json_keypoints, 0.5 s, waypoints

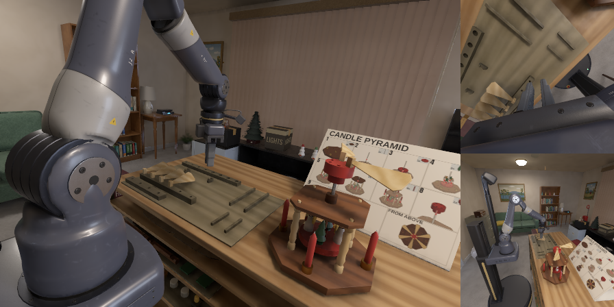R 453 72 1049, -2 1 -100, -56 -83 0, 16. Base. Camera -52 -377 1287, 77 57 -30, 61 -79 7
{"arm": {"points": [455.1, 70.8, 1168.6, 463.0, 86.7, 1048.6, 442.6, 56.7, 1048.7]}, "base": [0.0, 0.0, 0.000]}

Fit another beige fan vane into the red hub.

{"arm": {"points": [443.3, 242.7, 1082.8, 439.3, 260.7, 962.8, 439.1, 224.4, 962.9]}, "base": [0.1, 0.2, 0.000]}
